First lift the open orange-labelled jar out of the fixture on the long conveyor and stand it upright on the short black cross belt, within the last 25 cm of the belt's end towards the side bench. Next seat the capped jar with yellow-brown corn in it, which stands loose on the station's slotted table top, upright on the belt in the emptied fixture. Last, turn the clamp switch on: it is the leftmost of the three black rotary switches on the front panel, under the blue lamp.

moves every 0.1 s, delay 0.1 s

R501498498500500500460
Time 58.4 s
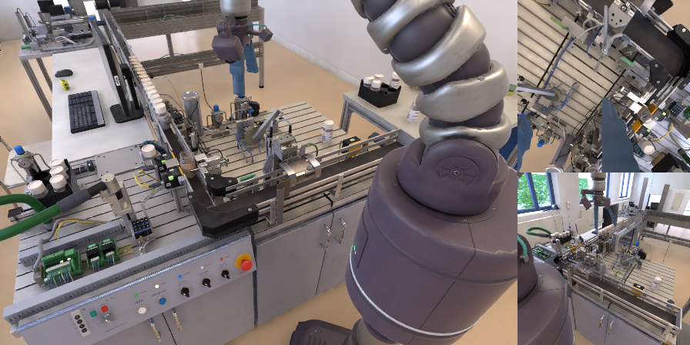C540 R485609475500600500468500405116e518506433

R493504496500503500460
R481512492501508500460
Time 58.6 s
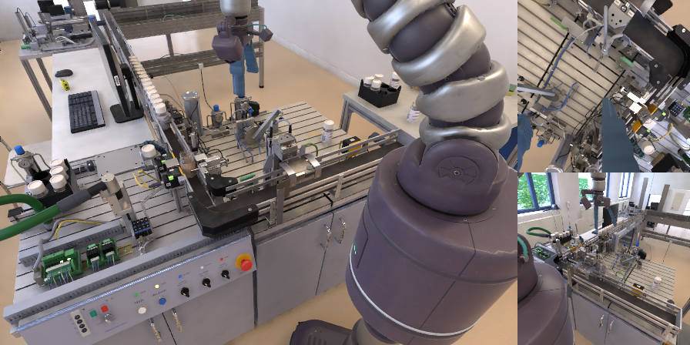C540 R484610475500600499467500405112e518506433

R472518488501513501460
R468519486501515501473
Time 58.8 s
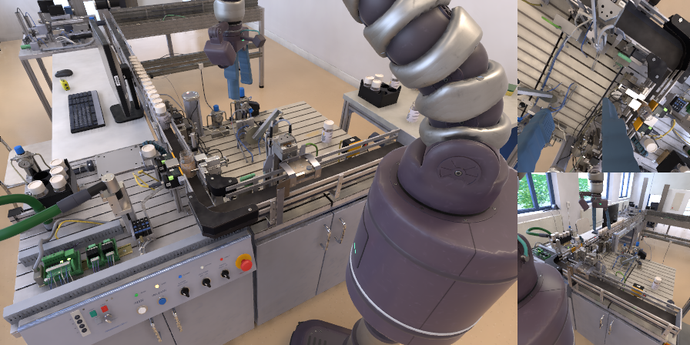C540 R479613473501600500460500408075e514508433

R466520484501516501500
R466521481501517502500
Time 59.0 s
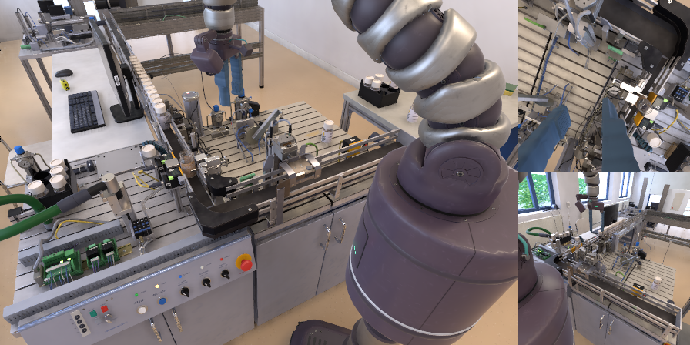C540 R472618470501600499450500414058e509512431

R465519481502517502500
R463520482502517502500
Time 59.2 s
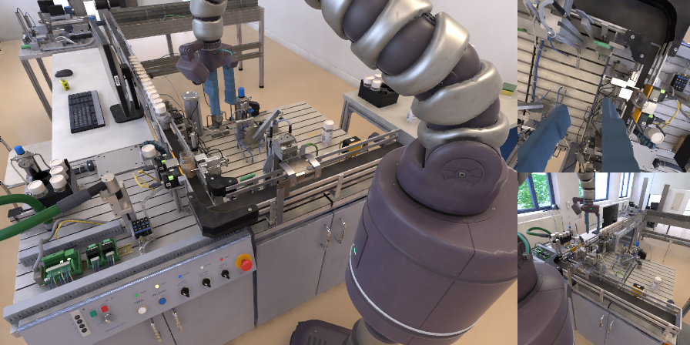C540 R464623467500600500439500421058e502517429

R463522481502516502500
R463522481502516502500
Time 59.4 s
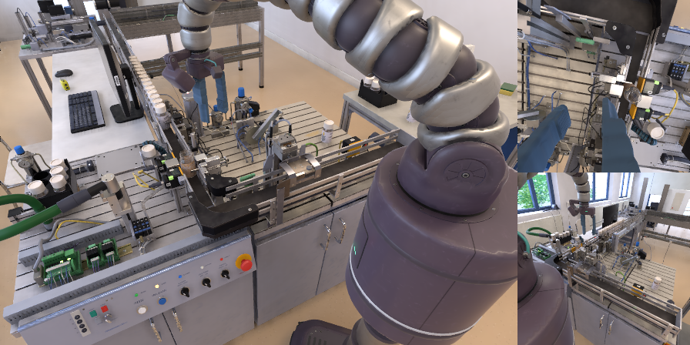C540 R456628463500600500429500429058e496522426

R465520481502516502500
R466521481501516502500
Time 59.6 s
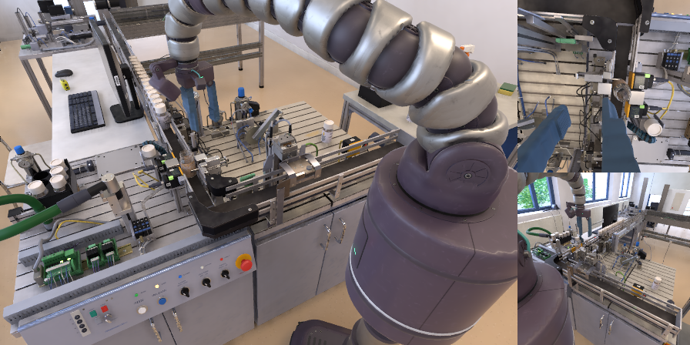C540 R448633459500600501421501438058e489528422

R470521484501514502500
R476523487501510502500
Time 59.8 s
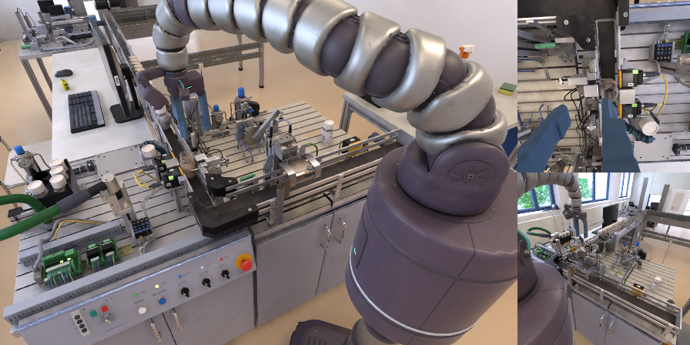C540 R441638455499600501415500448058e483535419

R483521492502506502500
R489518496
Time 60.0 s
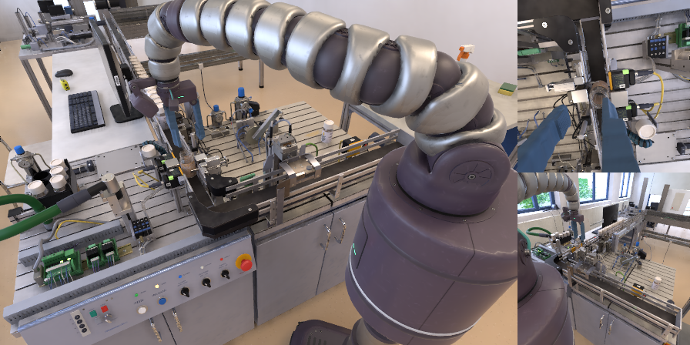C540 R436643453499600502411500454058e479542416

R493511497501501502500
hold
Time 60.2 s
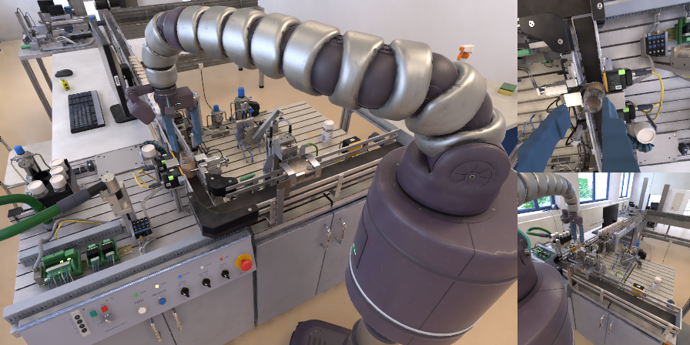C540 R434647453499600503411500455058e477547415

R500498499
hold
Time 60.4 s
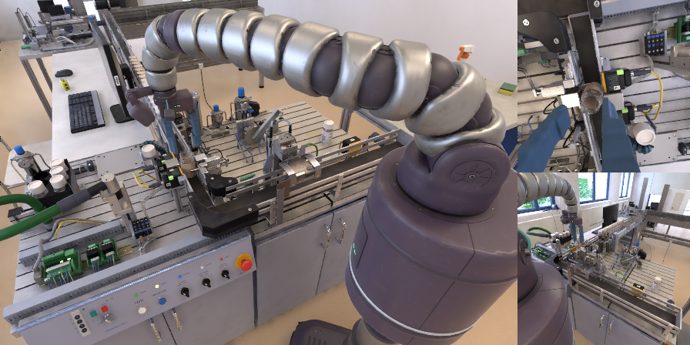C540 R433648453498600503411500455058e477548415

R501498499500500500500
hold
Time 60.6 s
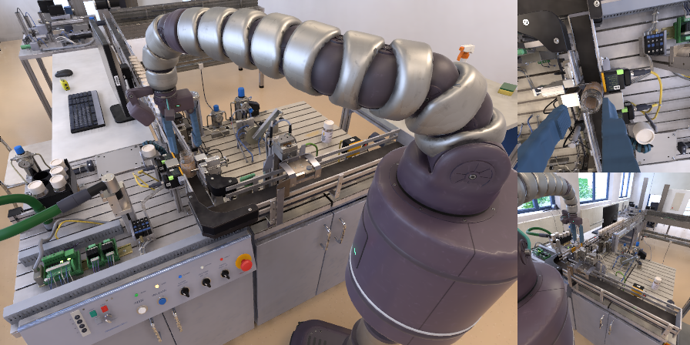C540 R433647453498600503411499455058e477547415

R501500500500500500503
R503505501
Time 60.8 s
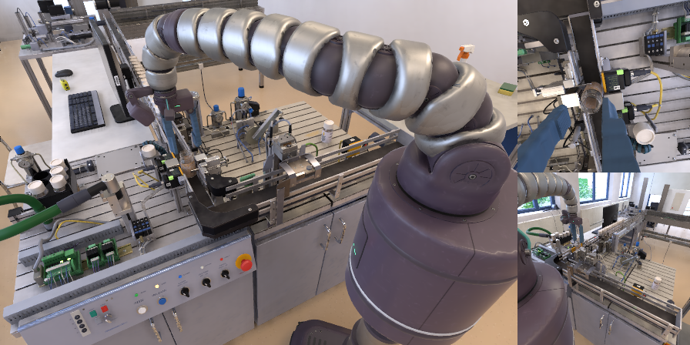C540 R433648453498600503411499455058e477548415

R505511502500501500495
R503514501
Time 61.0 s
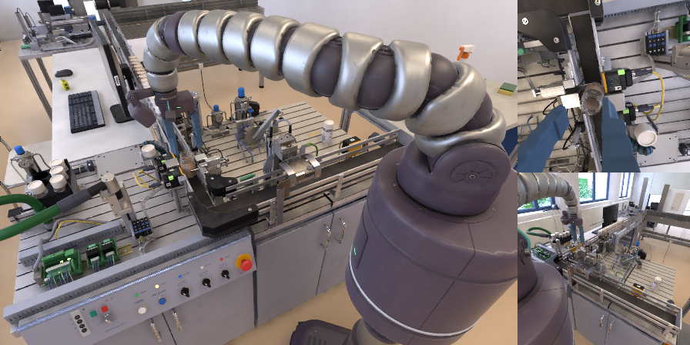C540 R434650453498600503411500455061e477549415

R501514499
R501511498
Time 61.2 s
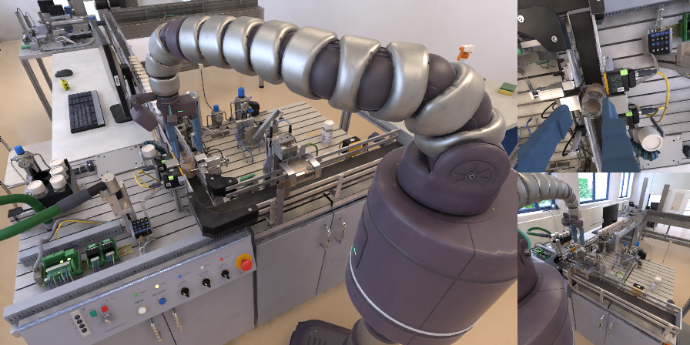C540 R434653453498600502410500456056e477551416

R502508499501500500494
R503503500
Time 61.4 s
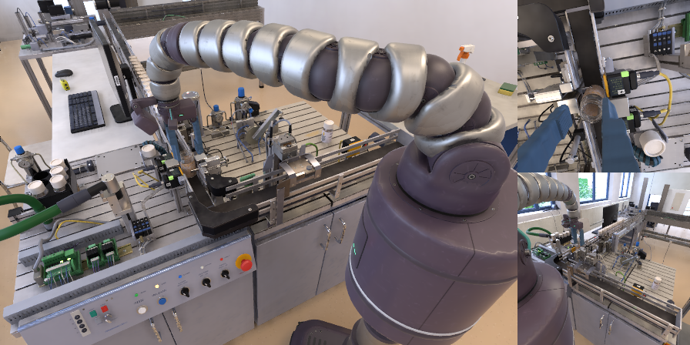C540 R434656453499600503410500456053e477553416

hold
R503500500
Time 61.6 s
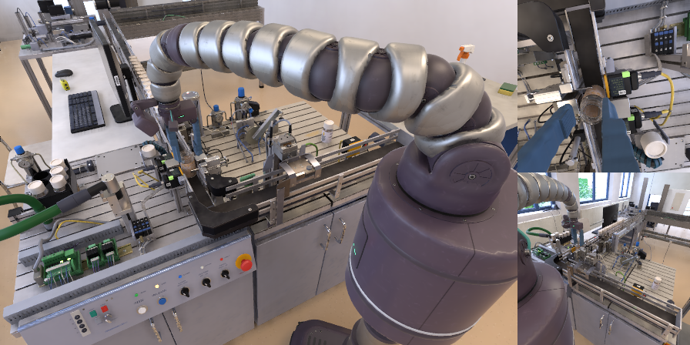C540 R435656453499600503410500456050e477554416

R502500500500500500460
R502500500500500500460
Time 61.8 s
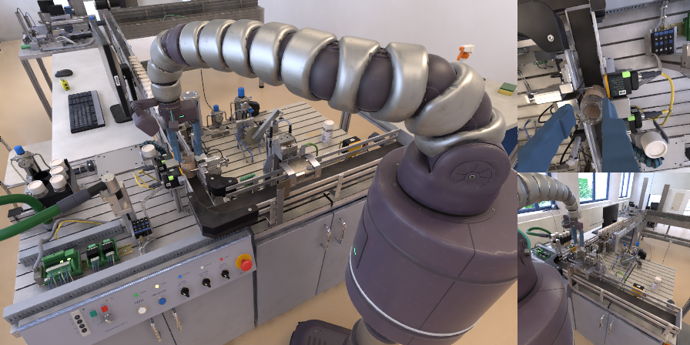C540 R435656453498600503410500456047e477553416

R502500500500500500460
hold
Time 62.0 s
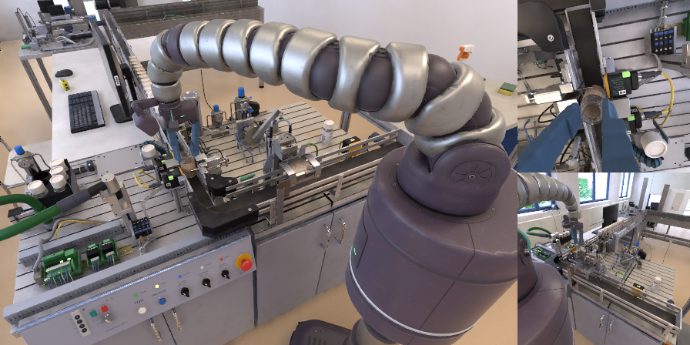C540 R435656453498600503410500456037e477553416

hold
R502495500
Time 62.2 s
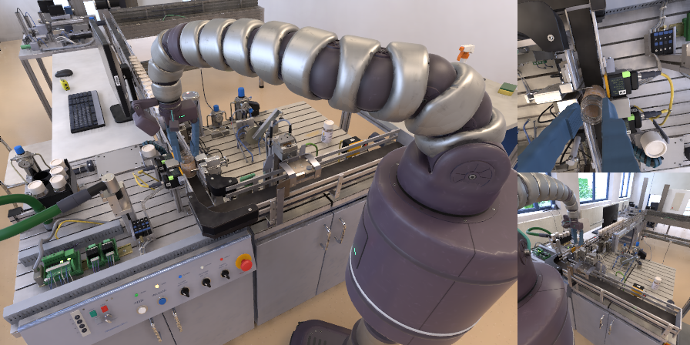C540 R435656453498600503410499456037e477553416

R501486500
R499473500e499490497
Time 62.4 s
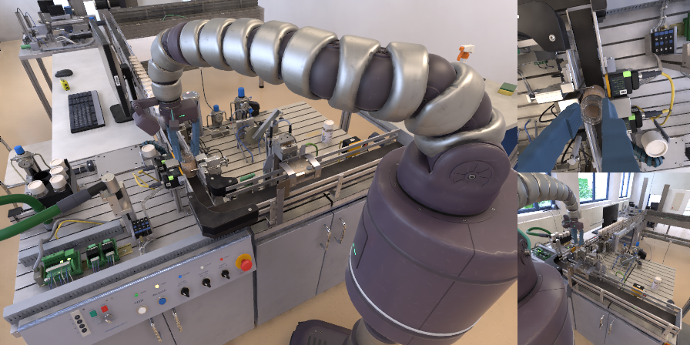C540 R435655454498600503410500456037e477553416

R499463499
R500459499
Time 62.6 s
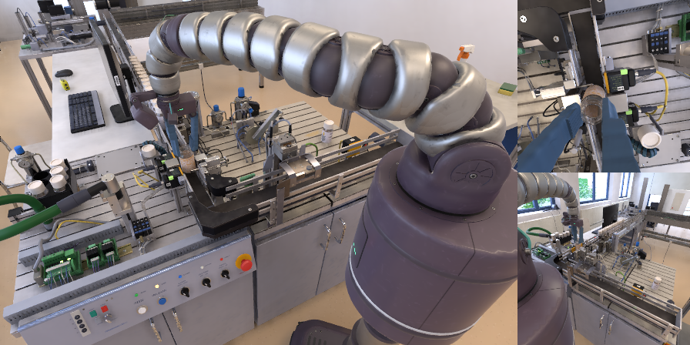C540 R434649453498600503410499456037e478549415

R501457499
R502469500
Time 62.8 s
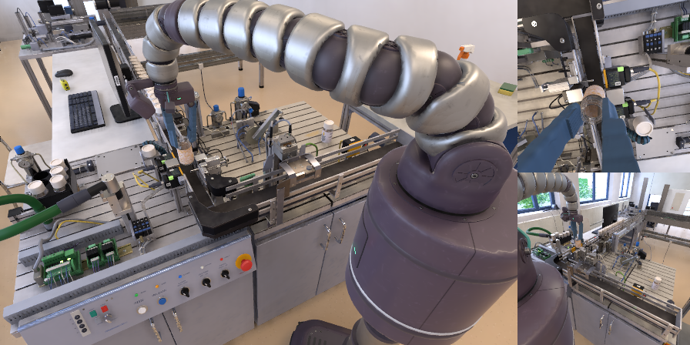C540 R434640453498600504410499456037e478543415

R501485501
hold
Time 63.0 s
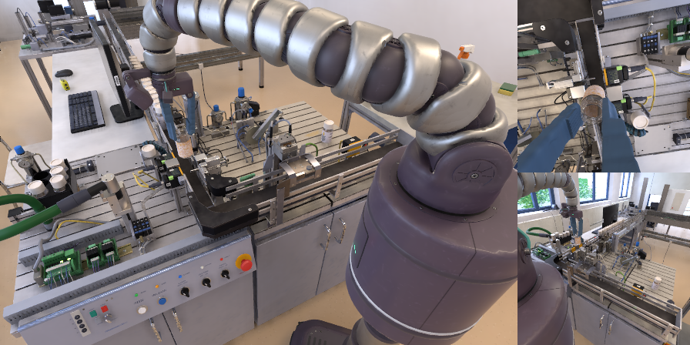C540 R434635454498600503410500456036e479539414

hold
hold
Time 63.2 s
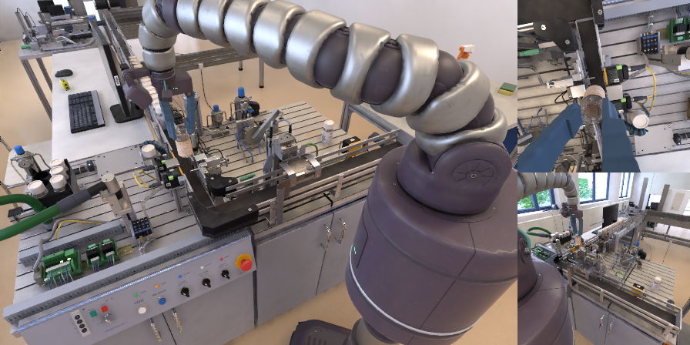C540 R434635454498600503410500456036e478539415

hold
R501497499
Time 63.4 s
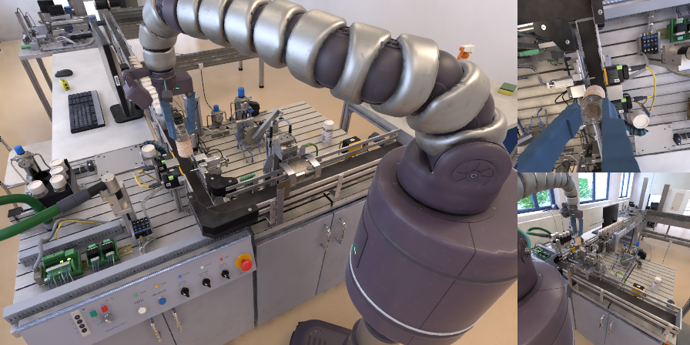C540 R434635454498600503410500456036e479539415

R502496498
R502496498
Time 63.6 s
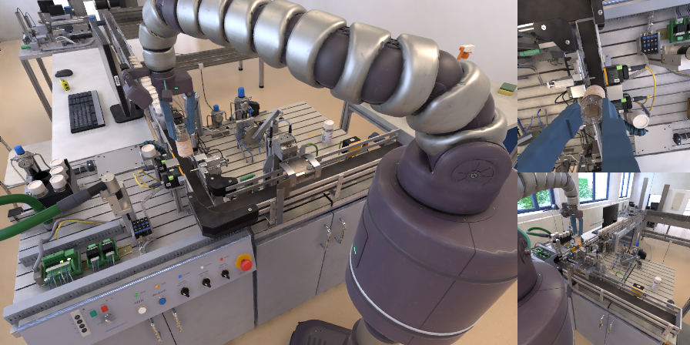C540 R434635454498600503410500456036e479539415

hold
hold
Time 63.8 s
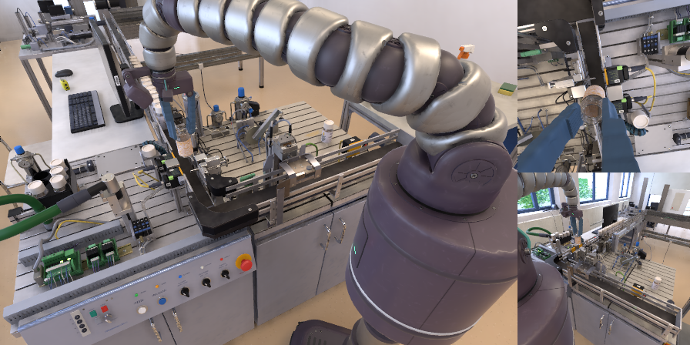C540 R435634453498600503410500456036e479538414

hold
R517498509
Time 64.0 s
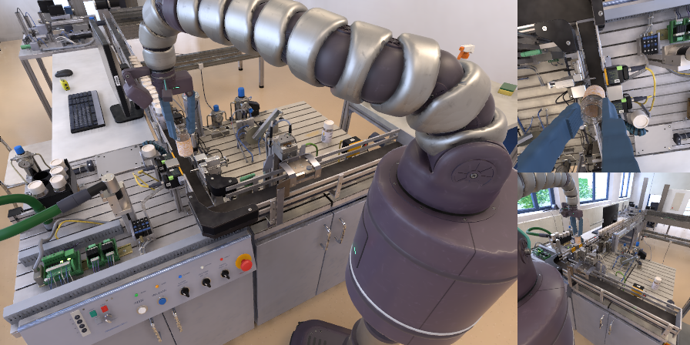C540 R435634454498600503410500456036e479538414

R533498518500501500500
R544496524499503500500
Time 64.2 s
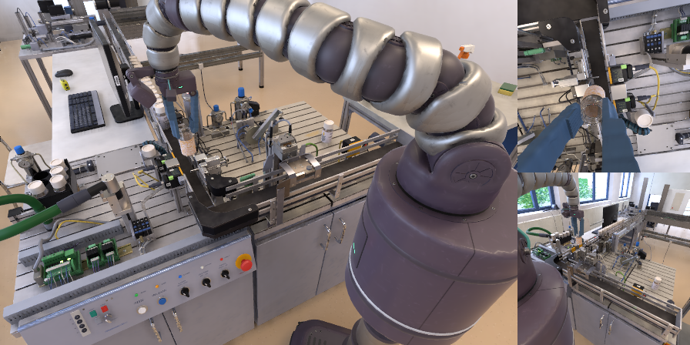C540 R439634456498600504410500456036e480537415

R546495525
R546497527500502499500
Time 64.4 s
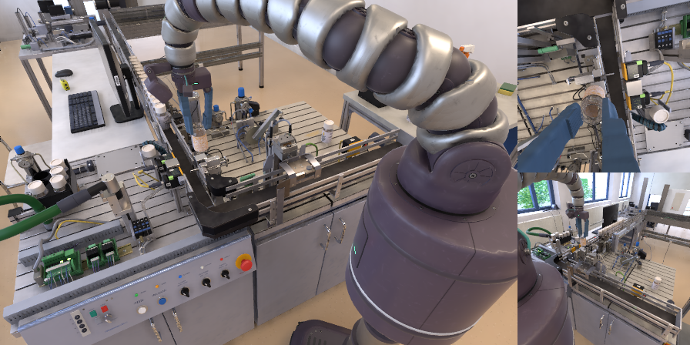C540 R449634461497600503409499458036e487532420

R547497528500503499500
R548496527500503499500e529495521
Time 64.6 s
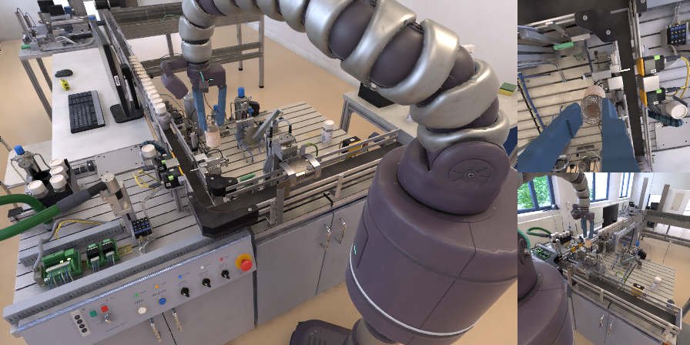C540 R459634467498600503409499459036e494528425

R550497524500502499500
R550498520500502499500
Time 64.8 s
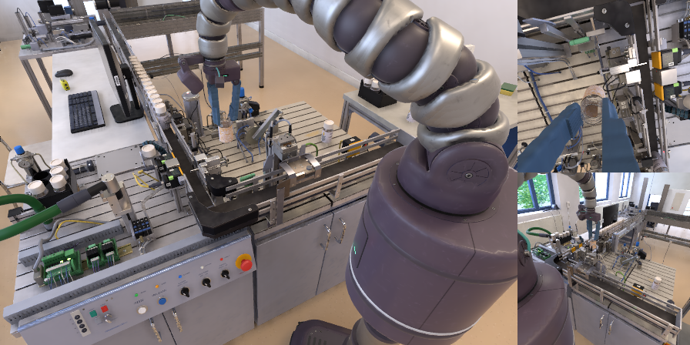C540 R469634473498600503408499461036e502526430

R550497518499503499500
R551498517499503499500
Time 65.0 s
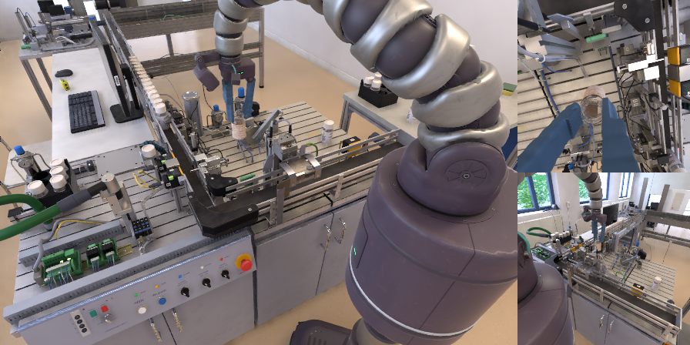C540 R480634478498600503407499462036e510524434

R553497516500503499500
R553496512500503500500
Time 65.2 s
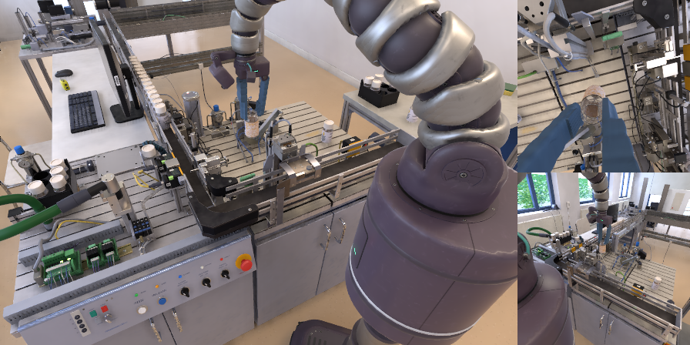C540 R492634482498600503407499464036e519523438

R552497506499503500500
R551497504
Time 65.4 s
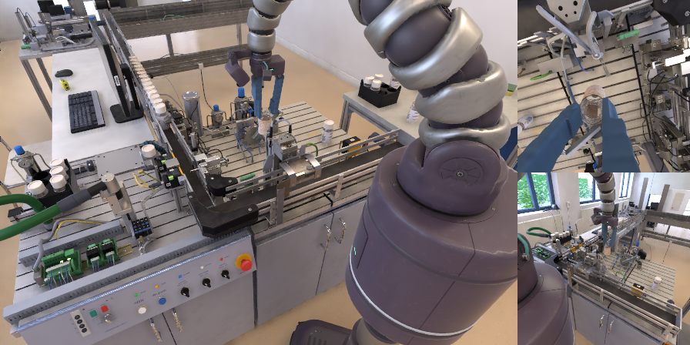C540 R503634484498600504406499467036e529520441

R553498500499502499500
R555498498499503500500
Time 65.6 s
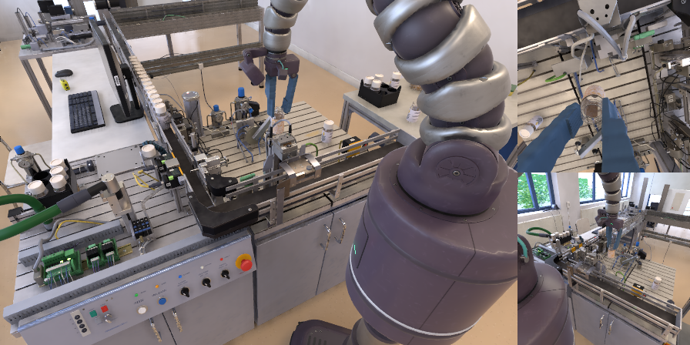C540 R514634485498600504405499467036e539518443

R557498494498503500500e553498503
R558498493498503500500
